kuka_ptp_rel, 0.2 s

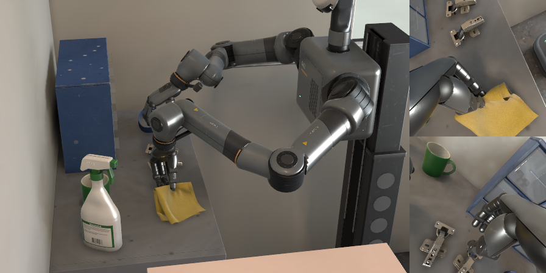R joints 59 49 -53 119 41 -89 70, 584 -60 139, 3 0 -100, 100 4 3, 26, tips 17 25 123, 25 68 124, 6 68 125, -14 68 121. L joints 53 47 -42 97 75 -93 -22, 577 168 58, -13 41 -90, -26 86 43, 0, tips 15 -38 124, 24 -52 125, 6 -52 126, -13 -48 121. Torso joints 656. Camera 739 1724 1054, -14 -87 -47, -99 16 0

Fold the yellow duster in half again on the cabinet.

R: GRIP(26.7)
L: PTP_REL {A1 0.66, A2 -2.93, A3 -2.04, A4 -2.71, A5 -1.71, A6 1.34, A7 0.31}
